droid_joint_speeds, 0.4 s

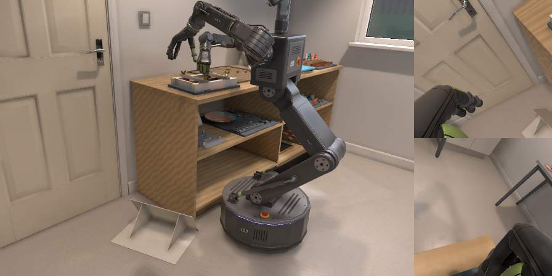R joints 87 12 -82 87 115 -72 -49, 386 89 911, -1 0 -100, -51 86 0, 0, tips 21 44 80, 18 44 123, 6 44 74, -10 40 66, -22 39 60. L joints 67 121 -38 126 110 -72 15, 283 432 1057, 0 0 -100, -100 0 0, 96, tips 15 12 123, 21 -106 124, 4 -106 125, -13 -107 122, -28 -104 102. Torso joints 324. Base. Camera -586 1580 1254, 50 -78 -37, -83 -55 3

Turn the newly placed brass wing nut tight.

[-0.01, -0.13, 0.04, -0.34, 0.02, -0.11, -0.19, 1.00, 0.000, 0.000, 0.000, -0.001, 0.003, 0.000, 0.000, 0.000, 0.000, 0.000, 0.000, 0.000, 0.000, 0.000, 0.000, 0.00, 0.00, 0.01, 0.01, 0.00, 0.00, 0.01, 0.00, 0.000, 0.000, 0.000, 0.000, 0.000, 0.000, 0.000, 0.000, 0.000, 0.000, 0.000, 0.000, 0.000, 0.000, 0.000, 0.000, -0.001, -0.001, -0.001]
